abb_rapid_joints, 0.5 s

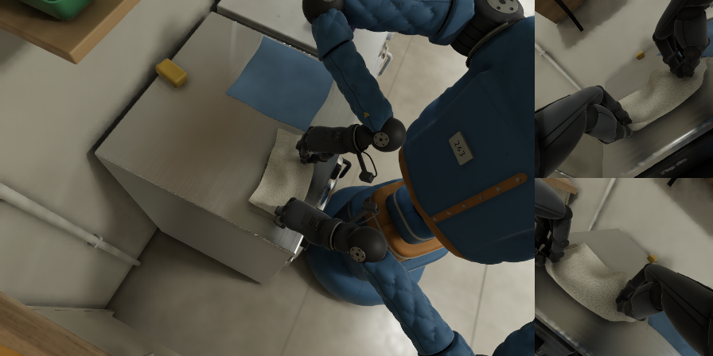R joints 95 32 -115 135 46 -109 144, 411 -186 889, 10 -8 -99, 78 -61 13, 0, tips 16 43 123, 24 53 125, 6 53 124, -13 52 121. L joints 62 23 -76 103 -144 48 -143, 507 -62 877, 12 -26 -96, -66 70 -27, 0, tips 16 -37 125, 24 -55 126, 6 -53 126, -13 -48 121. Torso joints 339. Camera 694 107 1618, -21 -34 -92, -94 32 9
T_ROB_R: MoveAbsJ [95.2,31.7,-114.7,134.7,45.6,-109.5,143.6], vmax, fine, tool0;
T_ROB_R: g_MoveTo 0.0;
T_ROB_R: Set_thumb [16.0,43.1,123.1];
T_ROB_R: Set_index [24.0,52.9,125.4];
T_ROB_R: Set_middle [5.6,52.5,124.2];
T_ROB_R: Set_ring [-13.0,52.0,120.8];
T_ROB_L: MoveAbsJ [62.4,23.4,-76.0,103.1,-144.1,47.8,-143.4], vmax, fine, tool0;
T_ROB_L: g_MoveTo 0.5;
T_ROB_L: Set_thumb [16.0,-37.0,124.8];
T_ROB_L: Set_index [24.1,-54.8,125.9];
T_ROB_L: Set_middle [5.6,-53.0,126.2];
T_ROB_L: Set_ring [-12.6,-48.0,121.4];
Set_torso [338.9];

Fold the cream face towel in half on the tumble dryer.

T_ROB_R: MoveAbsJ [95.5,27.5,-117.0,134.1,47.0,-111.2,148.8], vmax, fine, tool0;
T_ROB_R: g_MoveTo 23.1;
T_ROB_R: Set_thumb [16.7,24.8,123.4];
T_ROB_R: Set_index [25.3,68.3,124.8];
T_ROB_R: Set_middle [5.6,68.9,124.4];
T_ROB_R: Set_ring [-14.3,66.3,120.9];
T_ROB_L: MoveAbsJ [62.4,23.4,-76.0,103.0,-144.1,47.8,-143.4], vmax, fine, tool0;
T_ROB_L: g_MoveTo 0.0;
T_ROB_L: Set_thumb [22.1,-76.1,105.3];
T_ROB_L: Set_index [21.9,-31.5,114.5];
T_ROB_L: Set_middle [5.6,-39.9,118.4];
T_ROB_L: Set_ring [-12.2,-48.5,121.3];
